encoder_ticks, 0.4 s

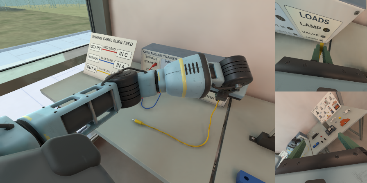R joints 131 121 -13 133 -53 90 56, 191 -402 412, 91 4 -42, -15 -89 -42, 110. L joints 111 17 -71 71 -137 82 60, 736 123 87, 61 9 -78, 17 -99 1, 11. Torso joints 358. Base. Head 45 36. Camera 193 62 424, 57 57 -59, 70 -71 0
3543,3421,1897,3557,1451,3070,2687,110,3311,2240,1236,2859,489,2978,2734,11,358,0,0,2048,2558,2461

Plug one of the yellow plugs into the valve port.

3544,3421,1896,3557,1450,3070,2687,110,3317,2224,1237,2811,491,2956,2711,0,358,0,0,2048,2557,2461
